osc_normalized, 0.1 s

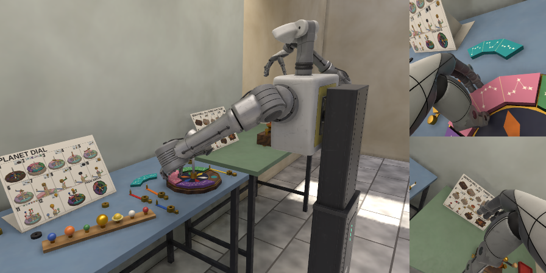R 408 -526 521, 0 0 -100, 100 0 0, 104, tips 9 -10 133, 25 112 135, 7 113 135, -11 113 131. L 621 157 44, 4 -5 -100, -69 -73 1, 43, tips 14 -21 134, 26 -80 135, 7 -80 135, -11 -47 60. Base. Camera -341 1113 611, 60 -76 -26, -79 -62 -1

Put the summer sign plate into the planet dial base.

[0.000, 0.000, 0.000, 0.000, 0.000, 0.000, -1.00, 0.000, 0.000, 0.000, 0.000, 0.000, 0.000, 0.000, 0.000, 0.000, 0.000, 0.000, 0.000, 0.000, -0.001, -0.002, 0.000, 0.000, 0.000, 0.21, 0.000, 0.025, 0.000, 0.000, -0.020, 0.000, 0.001, -0.019, 0.000, 0.000, 0.000, 0.000, 0.000, 0.000, 0.000]
